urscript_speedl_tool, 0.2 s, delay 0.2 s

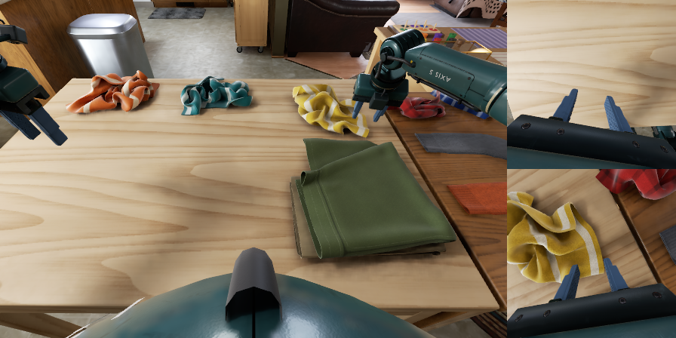R 310 398 559, 8 95 30, 96 0 -27, 45. L -372 279 335, 2 100 9, 96 0 -27, 50. Base. Head 0 48. Camera 1259, 0 74 67, 100 0 0

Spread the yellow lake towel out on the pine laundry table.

speedl(in_tool([-0.009, 0.001, 0.017, 0.00, 0.00, 0.00]), a=5) # right
rq_move(151) # right
speedl(in_tool([0.000, 0.000, 0.000, 0.00, 0.00, 0.00]), a=5) # left
rq_move(139) # left
set_base([0.000, 0.000, 0.00])
set_head([0.00, 0.00])
